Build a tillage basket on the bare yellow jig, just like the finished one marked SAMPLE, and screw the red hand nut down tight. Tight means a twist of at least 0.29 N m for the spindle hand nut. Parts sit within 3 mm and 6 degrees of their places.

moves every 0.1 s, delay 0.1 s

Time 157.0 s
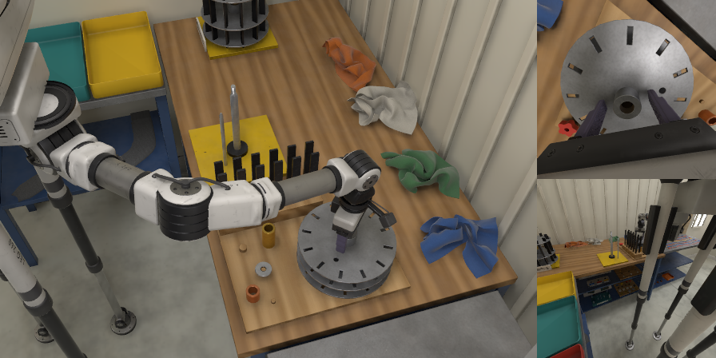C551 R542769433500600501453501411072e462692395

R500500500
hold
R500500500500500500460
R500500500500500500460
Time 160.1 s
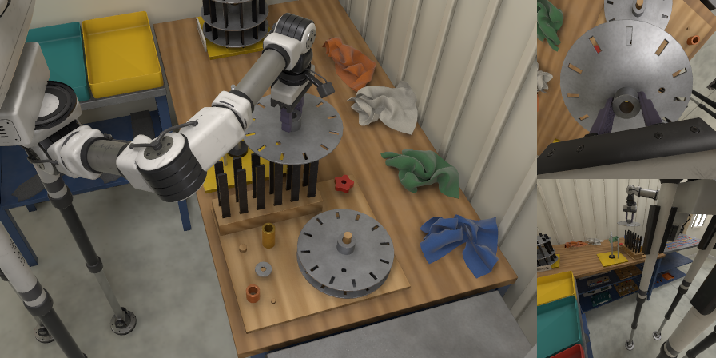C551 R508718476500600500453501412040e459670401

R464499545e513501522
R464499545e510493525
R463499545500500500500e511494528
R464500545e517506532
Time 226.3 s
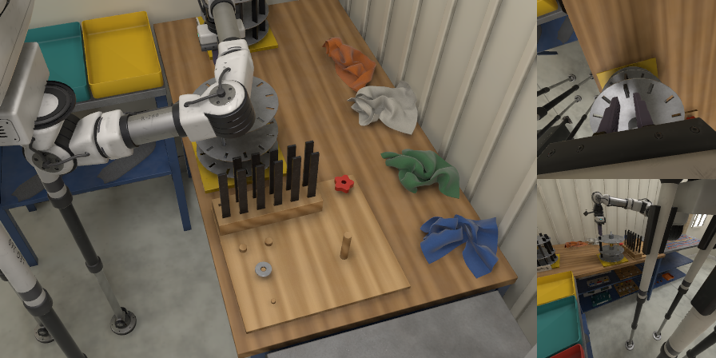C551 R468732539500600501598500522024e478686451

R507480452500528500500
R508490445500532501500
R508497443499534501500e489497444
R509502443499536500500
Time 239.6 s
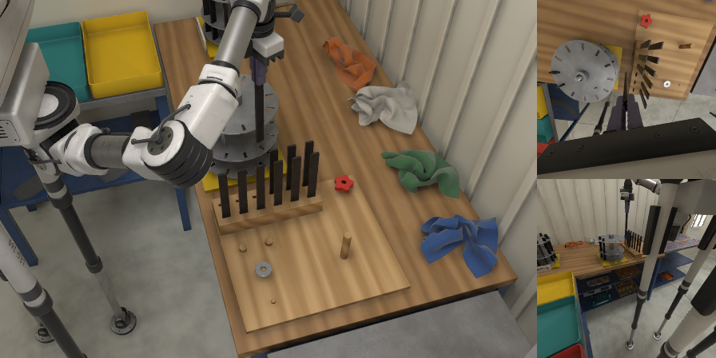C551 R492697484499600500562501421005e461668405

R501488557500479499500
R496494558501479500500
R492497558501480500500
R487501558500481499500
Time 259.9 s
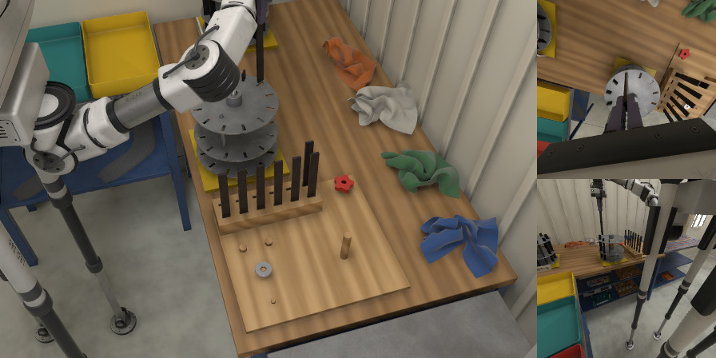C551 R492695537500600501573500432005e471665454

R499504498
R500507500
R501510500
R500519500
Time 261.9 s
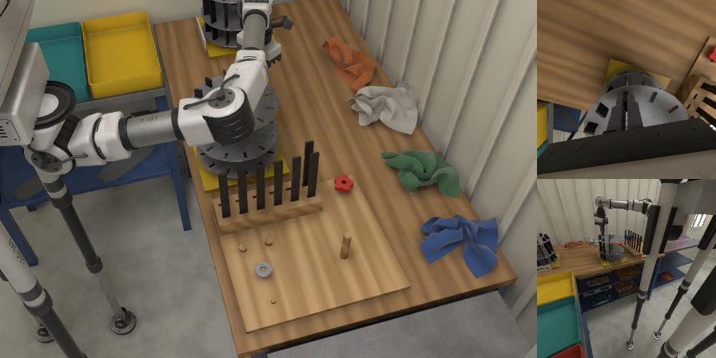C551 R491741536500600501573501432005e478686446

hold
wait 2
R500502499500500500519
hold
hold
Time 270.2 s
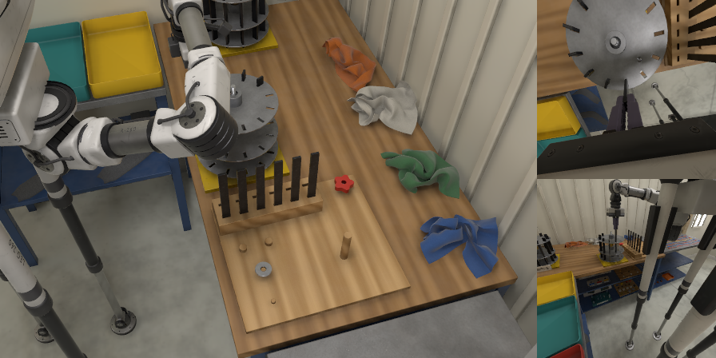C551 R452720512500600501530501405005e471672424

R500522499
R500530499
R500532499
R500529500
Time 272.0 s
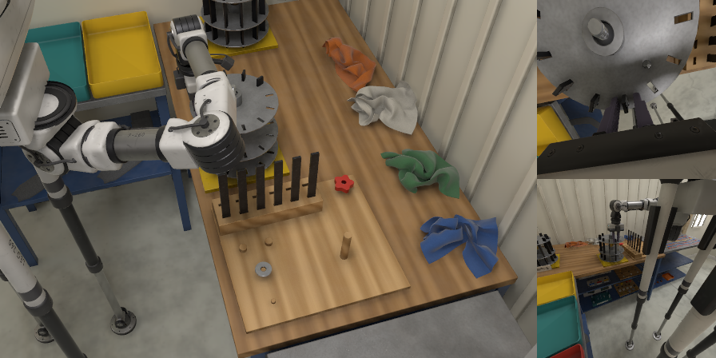C551 R453743512500600500530500404024e474681424

hold
hold
R500489500
R501478499
R503476492e495494489
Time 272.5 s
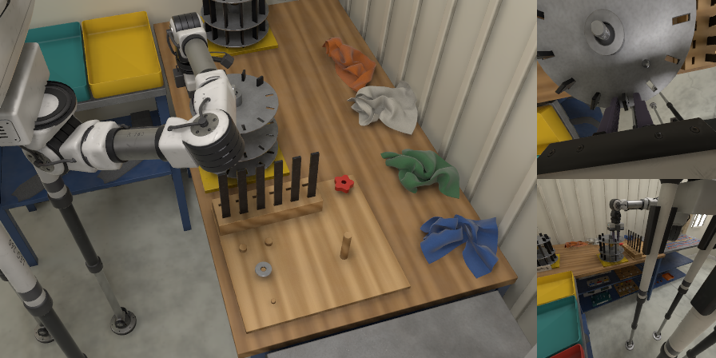C551 R453740512500600500530500405024e473680424

R506481482e493499479
R511487467
R515491456
R516495448
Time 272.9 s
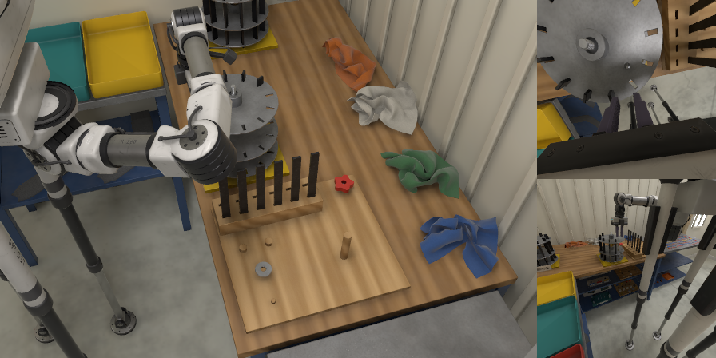C551 R456733502500600500530500404024e470678416

R517496447
R517498447e470516448
R518500447e468519452
R518501447e465519454
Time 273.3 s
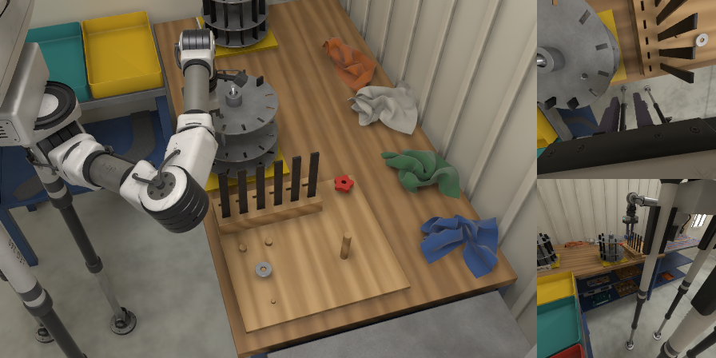C551 R462732481500600501530501404024e459683394

R517502448e463514460
R516505451e459501465
R514508456e461498471
R510514470
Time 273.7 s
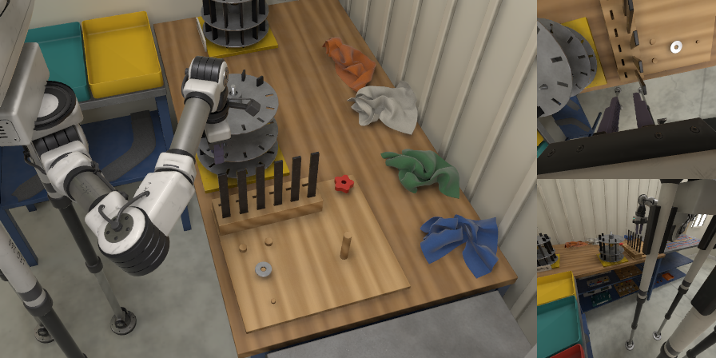C551 R469733460500600501530501404024e444689377

R505519484
R502522495
R501520498
R500512500
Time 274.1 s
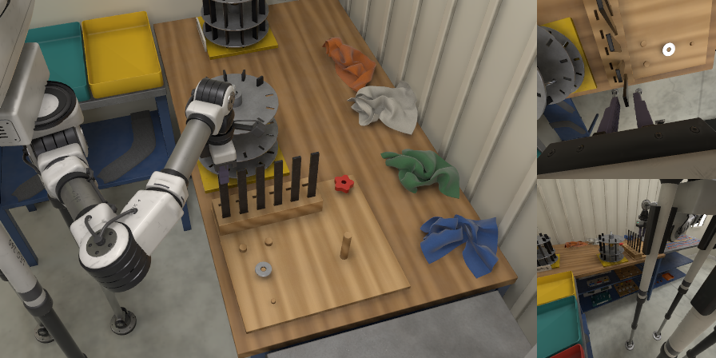C551 R471741454500600500530500404024e436692371

R500505500
hold
hold
R500500500500500500476
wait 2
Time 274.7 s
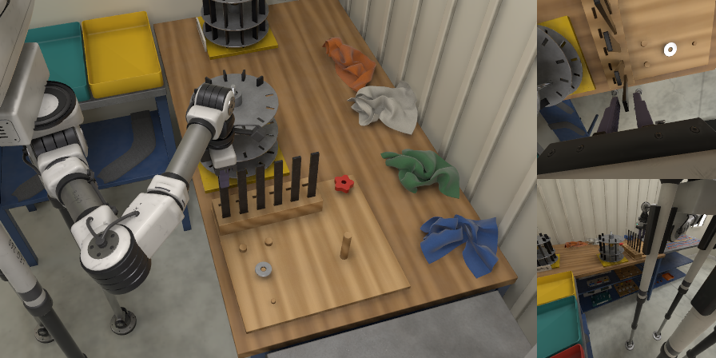C551 R471743454500600500530500404024e437693371

hold
hold
hold
hold
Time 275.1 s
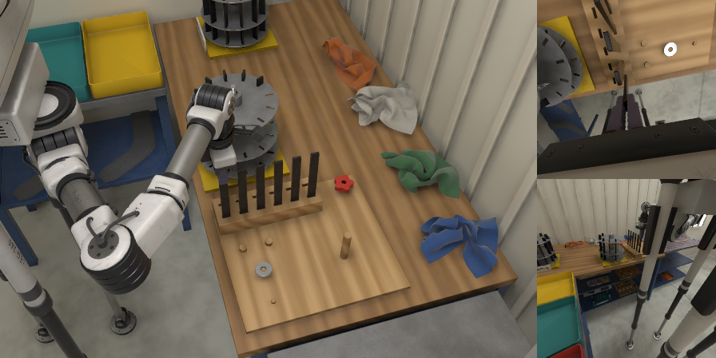C551 R471743454500600500530500404005e437693371

hold
R500489500
R500478500
R500469501
R500466500
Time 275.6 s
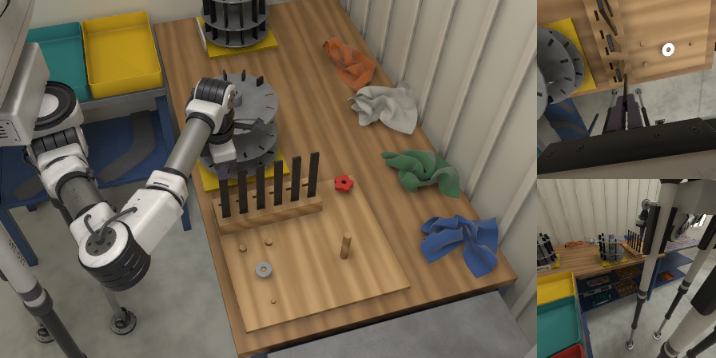C551 R471739454500600500530500404005e436691371

R500461501
R500457502e497472506
R501452507e500468510
R501449513
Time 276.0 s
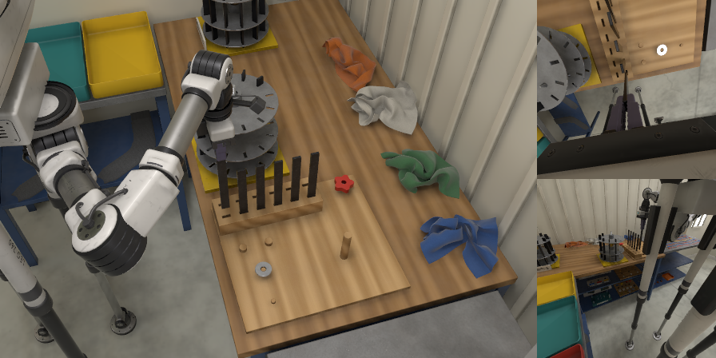C551 R471721454500600500530500404005e436682373

R502449521
R502453528
R503460537
R504467543
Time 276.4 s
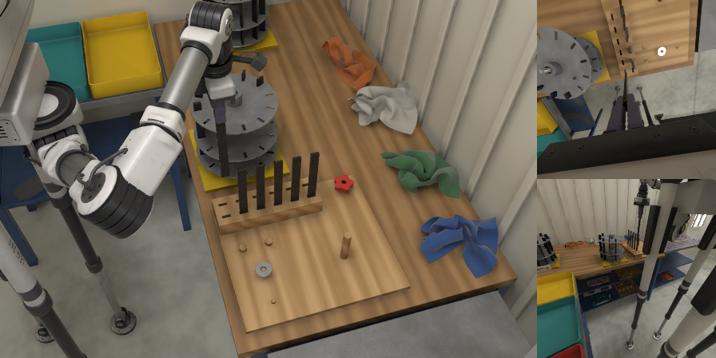C551 R472703462500600500530500404005e440669381

R507476548e525477541
R510483551e531488544
R513489553e539503547
R515494553e535504549
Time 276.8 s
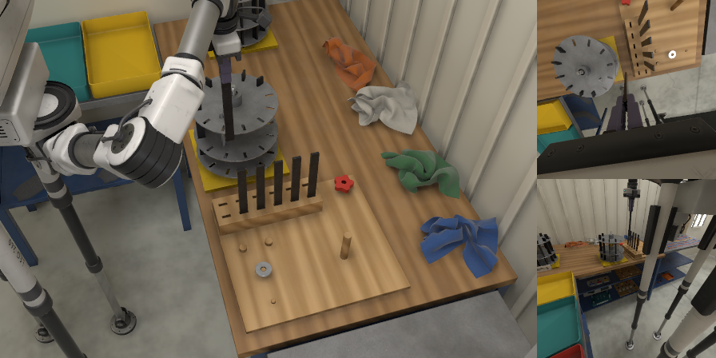C551 R475692483500600500530500405005e450660398

R519498552
R522500550
R526501549501500499500
R529502547
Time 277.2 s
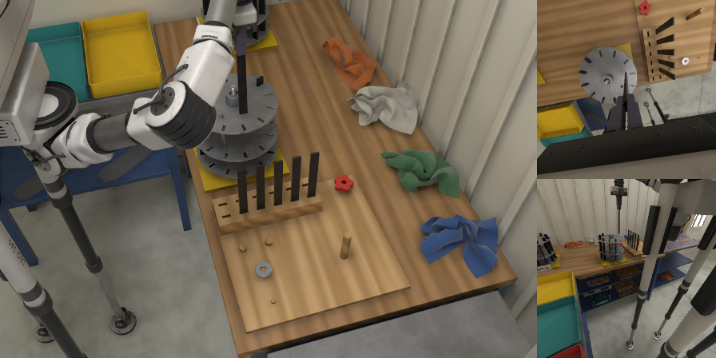C551 R483691504499600500530500405005e462659419

R531504545
R530506542
R524508532
R517509521
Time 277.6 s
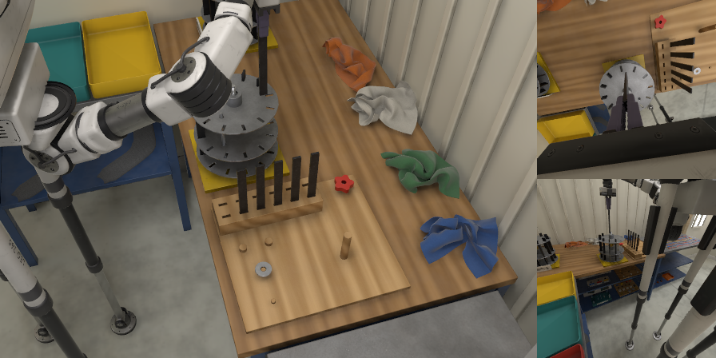C551 R494692521499600500530500405005e468660438

R510507509
hold
hold
hold
R498500498
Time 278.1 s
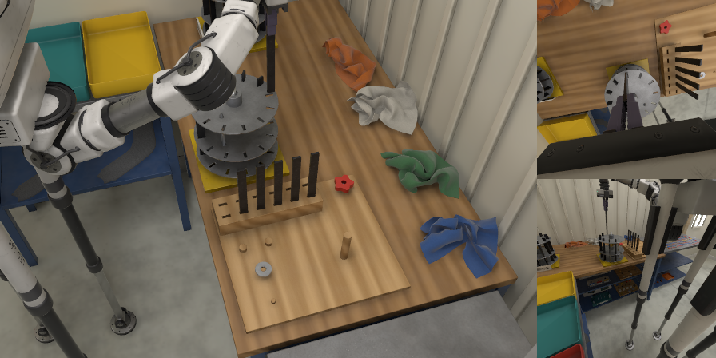C551 R498695526500600501530501405005e469662445

R497500497
R498502498
R499504499
R500507500
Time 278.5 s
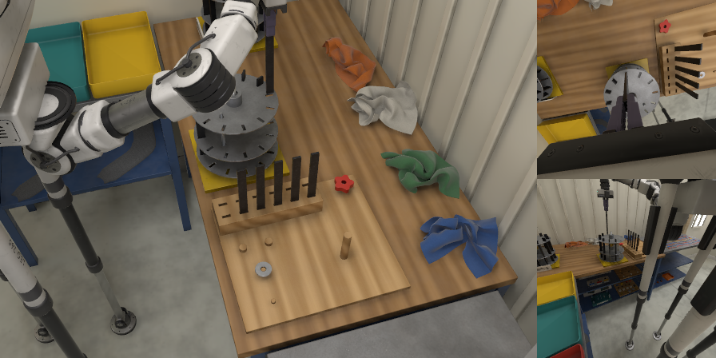C551 R498696526500600501530501405005e469662443

R500509500
R500519499
R500530499
R500541500
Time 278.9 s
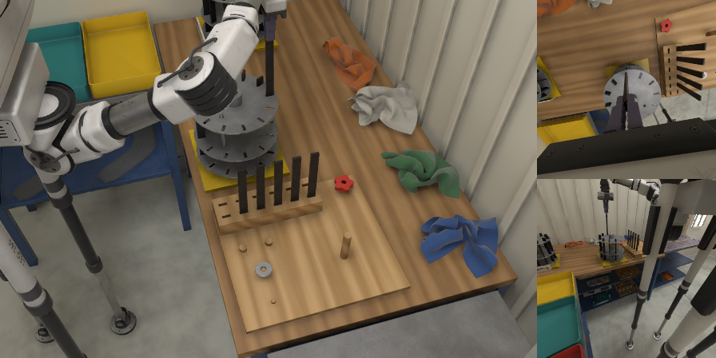C551 R498699526500600501530501405005e470664442

R500544500
R500538500
R500528500
R500519500
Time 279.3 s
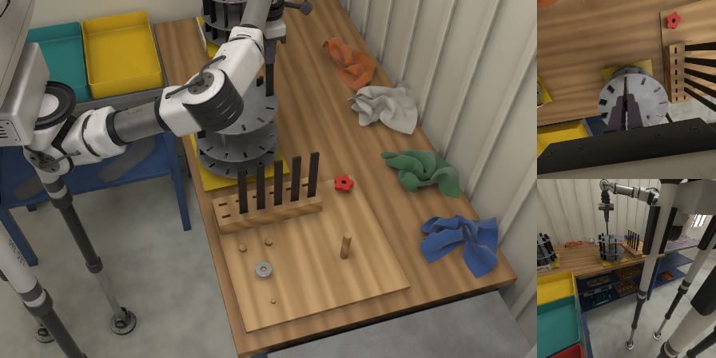C551 R498717526500600501530501405005e473671439

R500516500
R500522500
R500530500
R500533499
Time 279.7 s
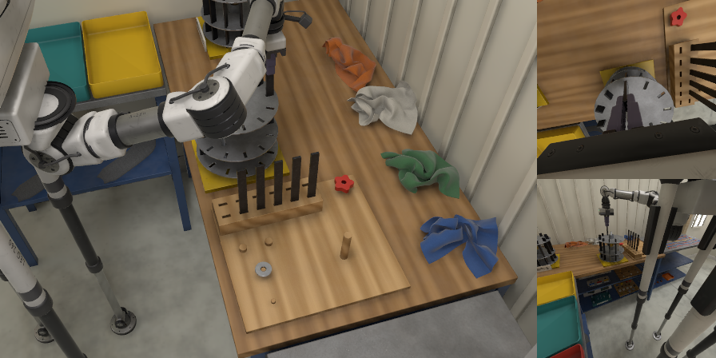C551 R498725526500600501530501404005e474674439

R500529499
R499522499e504513498
R499516500
R500514500
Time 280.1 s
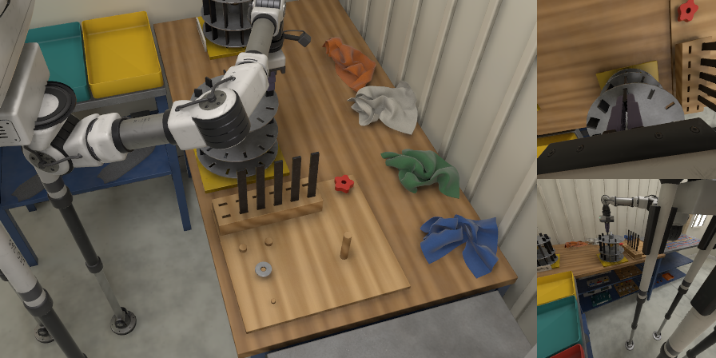C551 R498738526500600501530501404005e476680437

R500513500
R500508500
hold
hold
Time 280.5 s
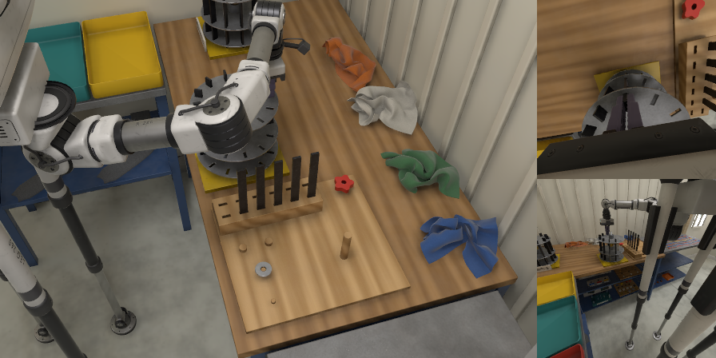C551 R498742526500600501530501404005e477683437

R500501500500500500519
hold
hold
hold
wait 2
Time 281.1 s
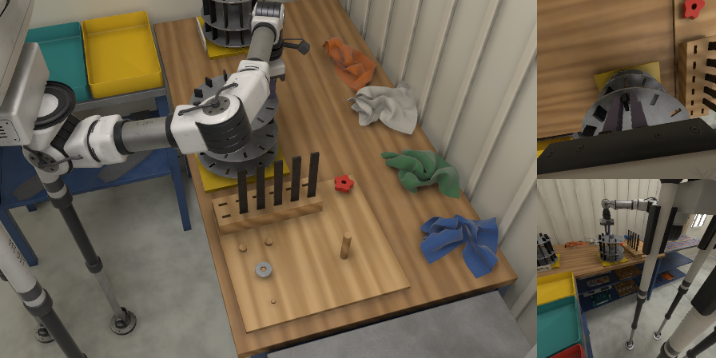C551 R498742526500600501530501404014e477683437

R500500500
hold
hold
R500489500
R499478499
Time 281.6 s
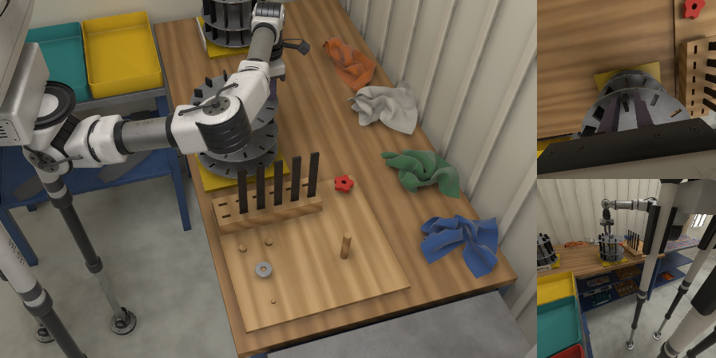C551 R498743526500600501530501404024e477683437

R498473492
R496476482
R493482467
R490488455
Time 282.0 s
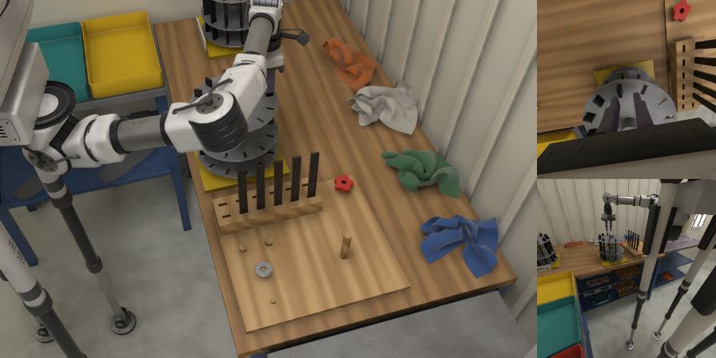C551 R496732521500600501530501404024e475678434

R488494448
R488496447
R488499447499500501500
R488501447e478504453
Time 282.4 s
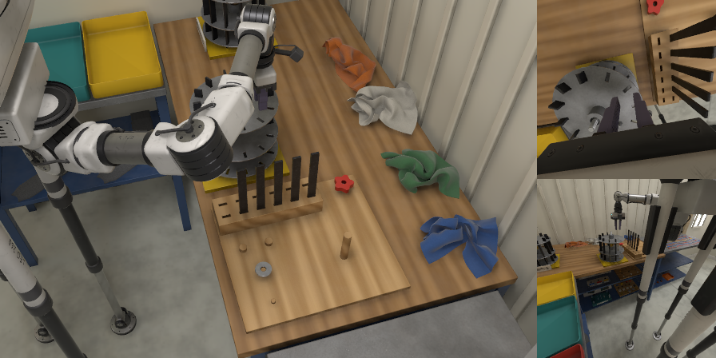C551 R492730500501600501530501404024e469675415

R488502447e475507453
R488503447
R487504447
R487505448
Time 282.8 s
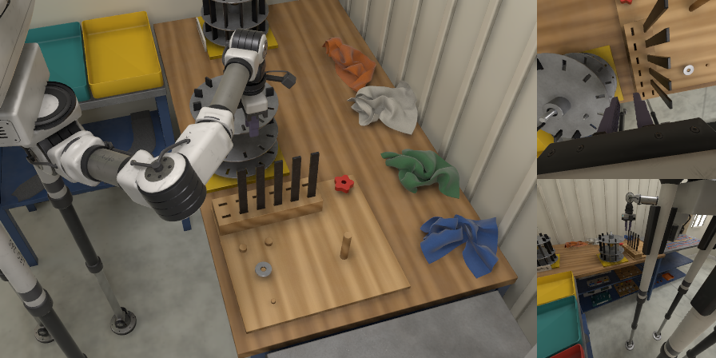C551 R487731479500600501530501404024e458677396

R488507451
R490510457
R494516471
R497520485
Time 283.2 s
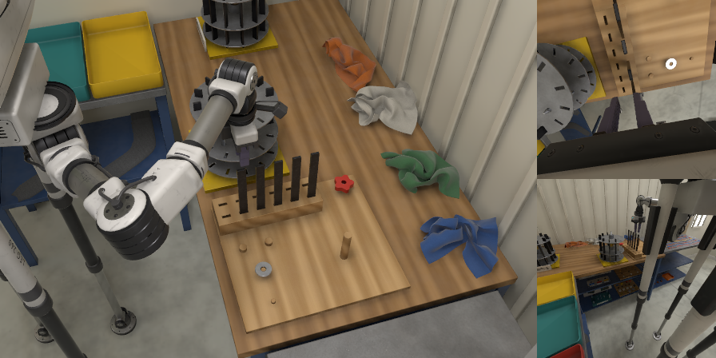C551 R482734460500600501530501404024e444681380

R499522495
R500519499
R500512500
hold
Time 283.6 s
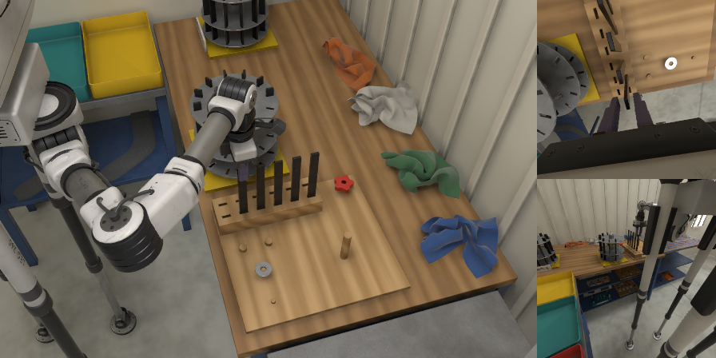C551 R482742458500600500530500404024e442685376

hold
hold
R500500500500500500476
hold
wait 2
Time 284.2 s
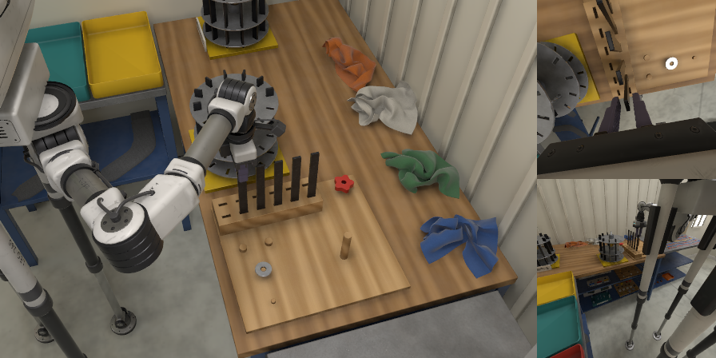C551 R482743458500600500530500404022e442685376

hold
hold
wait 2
R500489500
R500477500
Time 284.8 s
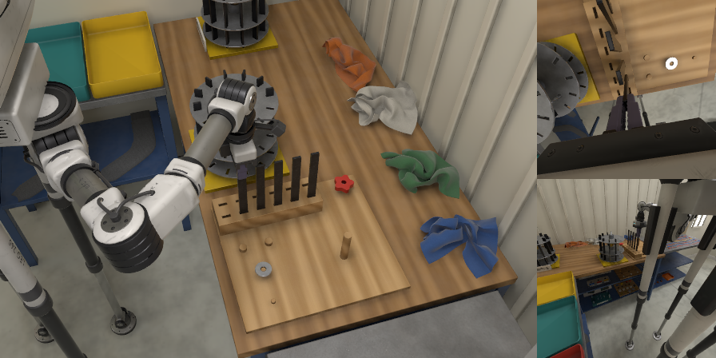C551 R482743458500600500530500404005e442685376

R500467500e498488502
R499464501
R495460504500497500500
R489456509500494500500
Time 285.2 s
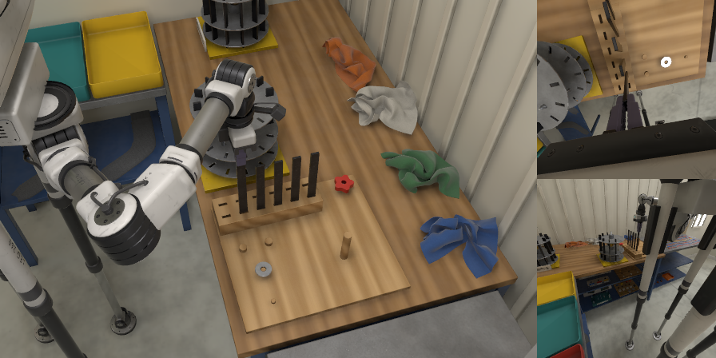C551 R481731458500600500530500404005e441681377

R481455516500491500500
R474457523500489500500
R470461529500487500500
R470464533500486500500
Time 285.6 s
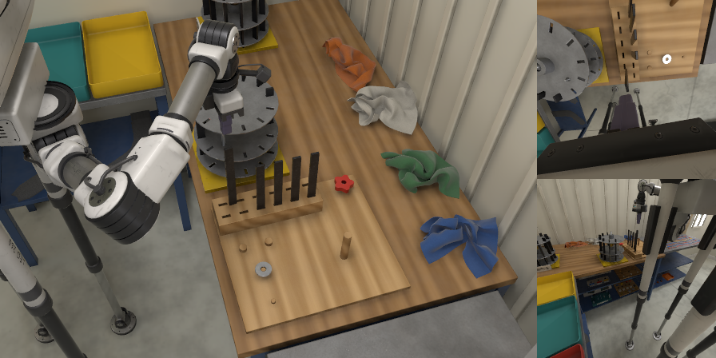C551 R473711465500600500542500409000e442672381

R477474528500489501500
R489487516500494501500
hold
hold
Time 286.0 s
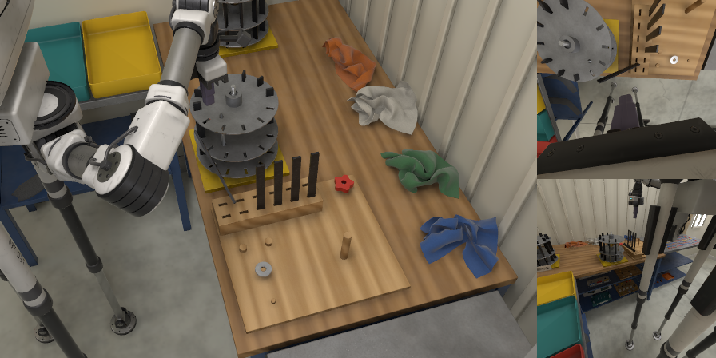C551 R465703474500600500554500416000e446665389

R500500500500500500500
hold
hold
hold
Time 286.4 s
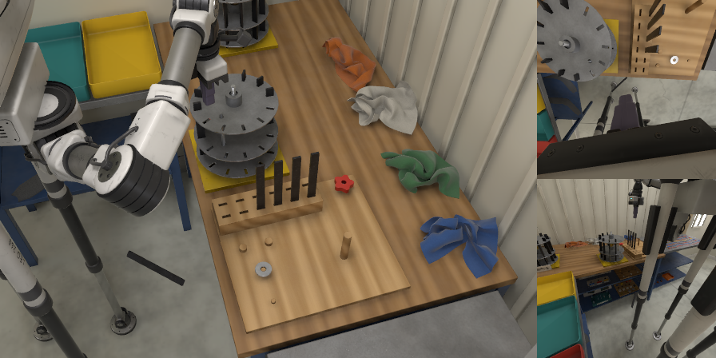C551 R465703474500600500554500416000e446665389

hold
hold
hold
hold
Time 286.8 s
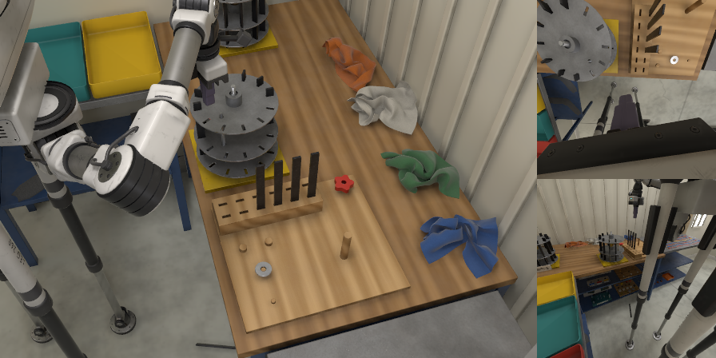C551 R465703474500600500554500416000e446665389

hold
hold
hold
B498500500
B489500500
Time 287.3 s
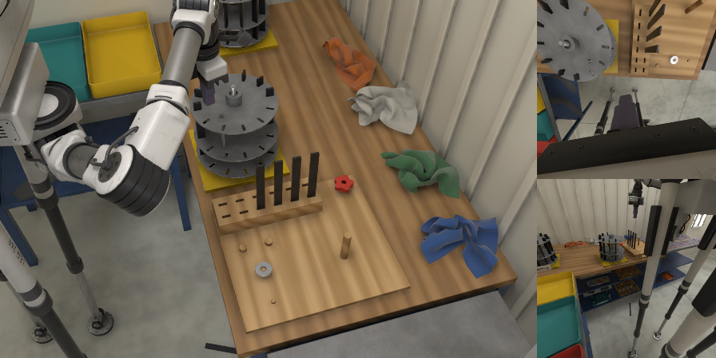C551 R465703474500600500554500416000e446665389

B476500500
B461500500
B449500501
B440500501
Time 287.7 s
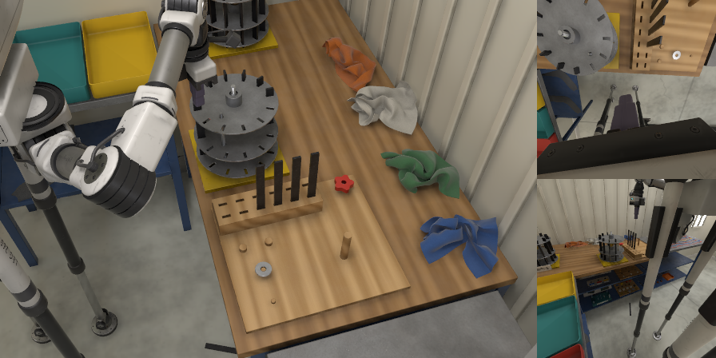C551 R457703473500600500554500416000e437665388

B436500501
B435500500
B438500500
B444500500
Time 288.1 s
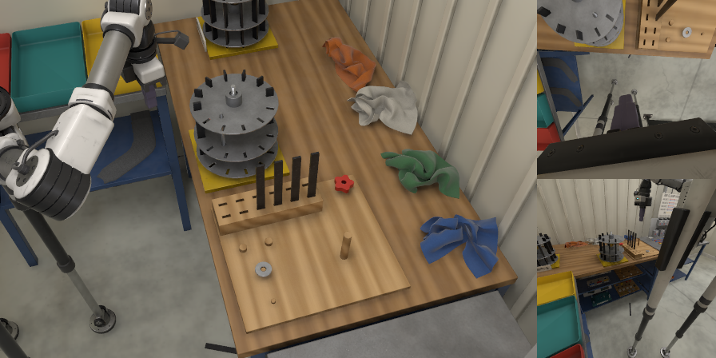C551 R435703472500600500554500416000e412665387

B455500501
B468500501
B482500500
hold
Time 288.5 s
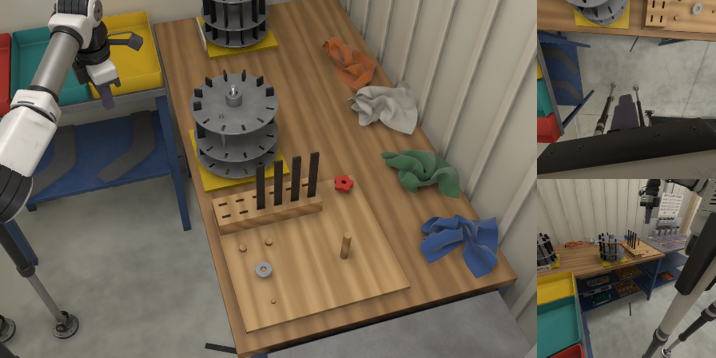C551 R412702471500600500554500416000e393665385

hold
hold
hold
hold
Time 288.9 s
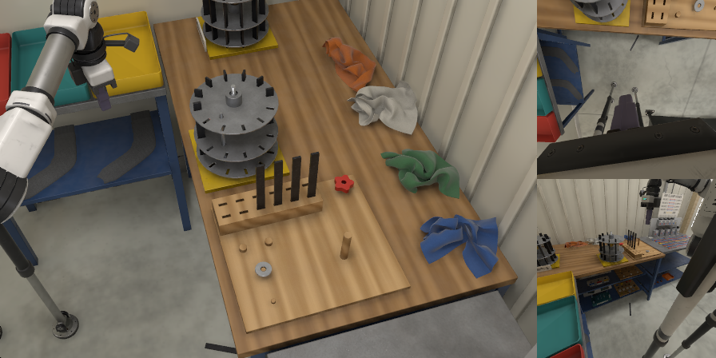C551 R411703470500600500554500416000e391665385

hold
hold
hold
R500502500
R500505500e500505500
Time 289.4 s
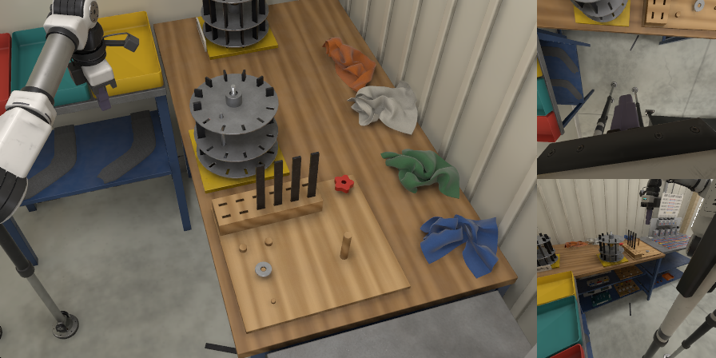C551 R411703470500600500554500416000e391665385

R500508500e500509500
R500511500e500512500
R500514500e500515500
R500519500e500519500
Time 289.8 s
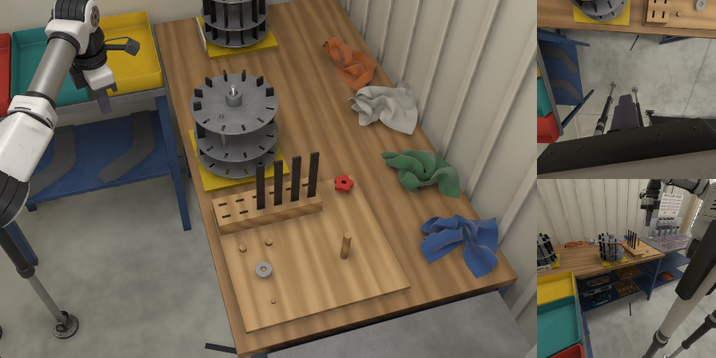C551 R411706470500600500554500416000e391668385

R500522500e500522500
R500524500e500523500
R500527500e500524499
R500527500e500524499
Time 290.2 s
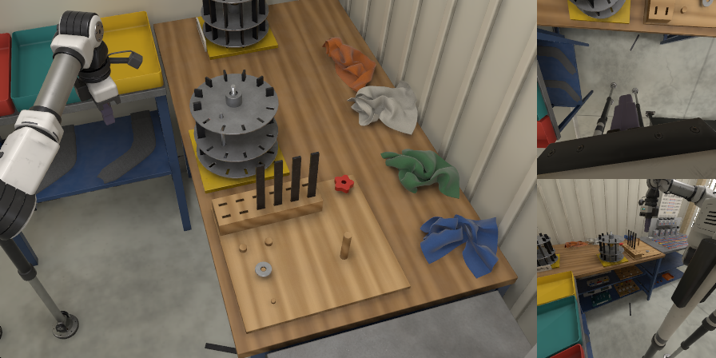C551 R411714470500600500554500416000e391677385

R500525500e500523499
R500523500e500522500
R500522500e500522500
R500522500e500522500
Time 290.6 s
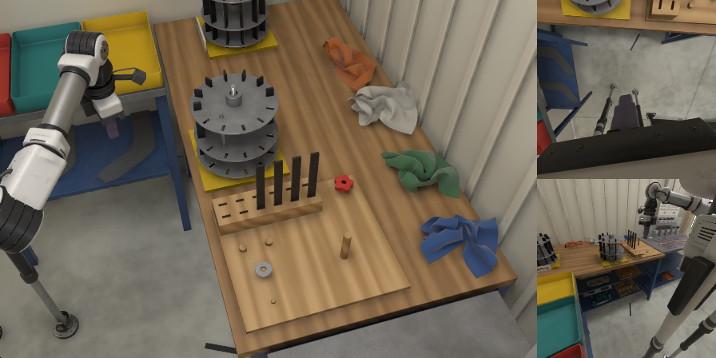C551 R411724470500600500554500416000e391686385

R500520500e500522500
R500521500e500522500
R500522500e500522500
R500522500e500522500
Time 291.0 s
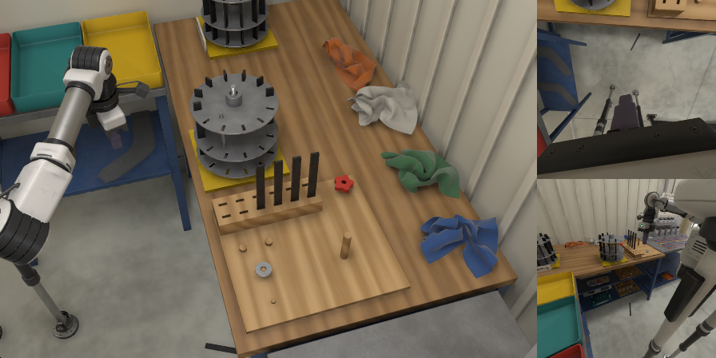C551 R411734470500600500554500416000e391695385

R500523500e500522500
R500522500e500522500
R500521500e500522500
R500520500e500522500
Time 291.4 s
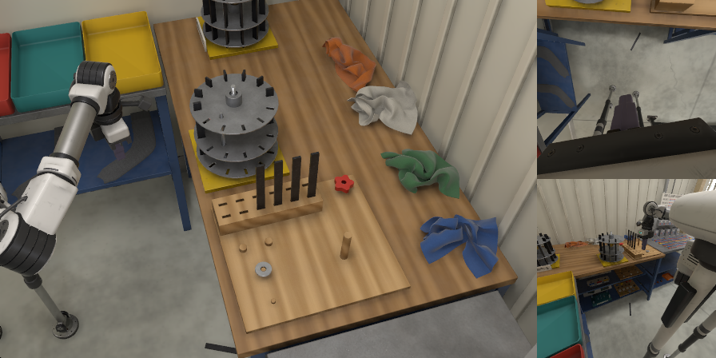C551 R411742470500600500554500416000e391704385

R500523500e500522500
R500523500e500522500
R500522500e500522500
R500521500e500522500
